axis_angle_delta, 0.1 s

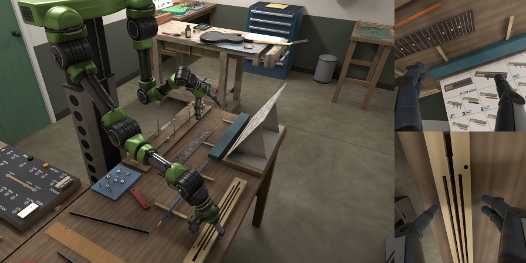R 766 -353 890, 0 0 -100, -100 -1 0, 78, tips 0 -48 146, 12 47 147, -12 47 147. L 479 217 1033, 42 0 -91, 39 91 18, 126, tips 0 75 145, 12 -74 147, -12 -74 147. Base. Camera 1032 -933 1787, -39 72 -57, 87 49 2

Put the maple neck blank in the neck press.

right position: 0.0 0.1 -0.9; rotation: 0.09 -0.09 0.99 0.3; thumb: 0.0 0.0 0.0; index: 0.0 0.0 0.0; middle: 0.0 0.0 0.0
left position: 0.0 0.0 0.0
base: 0.0 0.0 0.0
